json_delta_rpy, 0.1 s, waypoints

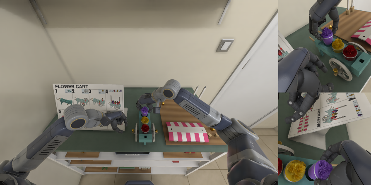R 490 -34 137, 9 -4 -100, 43 90 0, 38, tips 15 19 124, 24 72 125, 6 71 125, -10 43 56, -22 42 51. L 374 81 137, -18 -36 -91, -90 43 0, 14, tips 15 -26 124, 15 -68 126, 7 -44 74, -10 -40 66, -22 -40 59. Base. Head 0 41. Camera 117 0 606, 75 0 -66, 0 -100 0

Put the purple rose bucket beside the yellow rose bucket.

{"right": {"position": {"x": 0.1, "y": 1.3, "z": -3.6}, "rotation": {"roll": -0.1, "pitch": 0.3, "yaw": -0.8}, "grip": 0.24, "thumb": {"thumb_x": 1.0, "thumb_y": 11.8, "thumb_z": -2.0}, "index": {"index_x": 0.0, "index_y": -5.9, "index_z": -1.1}, "middle": {"middle_x": -0.1, "middle_y": -4.8, "middle_z": -1.2}, "ring": {"ring_x": -0.1, "ring_y": 0.3, "ring_z": -0.2}, "little": {"little_x": 0.7, "little_y": -0.8, "little_z": 0.8}}, "left": {"position": {"x": 0.4, "y": -0.8, "z": 0.0}, "rotation": {"roll": 0.3, "pitch": -0.1, "yaw": 0.3}, "thumb": {"thumb_x": 0.1, "thumb_y": 0.1, "thumb_z": 0.0}, "index": {"index_x": -0.1, "index_y": 0.2, "index_z": 0.0}, "middle": {"middle_x": -0.8, "middle_y": -0.1, "middle_z": 0.2}, "ring": {"ring_x": 0.0, "ring_y": -0.9, "ring_z": -0.1}, "little": {"little_x": 0.1, "little_y": 0.0, "little_z": 0.1}}, "base": {"forward": 0.3, "left": 0.5, "turn_left": 0.0}, "head": {"pan": 0.2, "tilt": 0.2}}
